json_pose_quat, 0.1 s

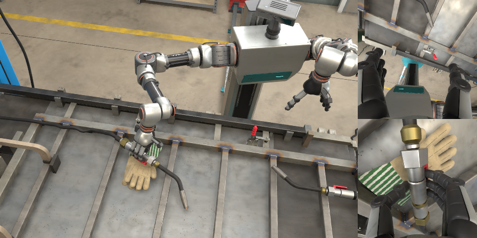R 503 -686 77, 18 -18 -97, 67 -69 26, 28, tips 0 -23 144, 23 20 146, 0 23 147, -23 23 147. L 564 -40 385, 0 0 -100, 0 -100 0, 126, tips 0 76 145, 23 -74 147, 0 -74 147, -23 -74 147. Base. Camera 1382 -700 1385, -62 12 -77, 15 99 4
{"right": {"position": [0.503, -0.686, 0.077], "rotation": [0.120, 0.919, 0.372, 0.049], "gripper": 0.028, "thumb": [0.000, -0.023, 0.144], "index": [0.023, 0.020, 0.146], "middle": [0.000, 0.023, 0.147], "ring": [-0.023, 0.023, 0.147]}, "left": {"position": [0.564, -0.040, 0.385], "rotation": [0.000, -1.000, 0.000, 0.000], "gripper": 0.126, "thumb": [0.000, 0.076, 0.145], "index": [0.023, -0.074, 0.147], "middle": [0.000, -0.074, 0.147], "ring": [-0.023, -0.074, 0.147]}, "base": [0.000, 0.000, 0.000]}

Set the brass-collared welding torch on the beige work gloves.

{"right": {"position": [0.502, -0.684, 0.081], "rotation": [0.121, 0.920, 0.370, 0.054], "gripper": 0.013, "thumb": [0.000, 0.005, 0.132], "index": [0.023, 0.006, 0.141], "middle": [0.000, 0.006, 0.141], "ring": [-0.023, 0.006, 0.141]}, "left": {"position": [0.563, -0.039, 0.386]}}
